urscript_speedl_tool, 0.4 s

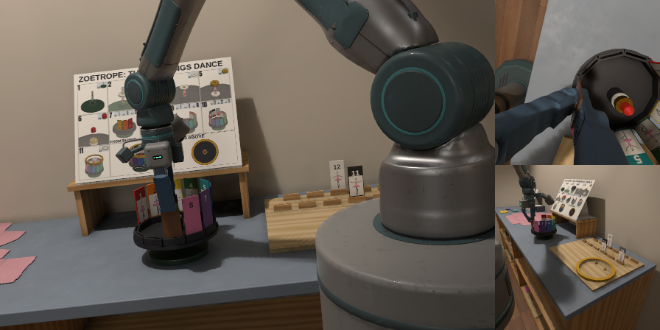R -199 341 1099, 1 100 0, -8 0 100, 2. Base. Camera 1213, -3 23 97, 99 11 0

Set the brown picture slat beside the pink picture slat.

speedl(in_tool([0.000, 0.000, 0.010, 0.00, 0.00, 0.00]), a=5)
rq_move(255)
set_base([0.000, 0.000, 0.000])
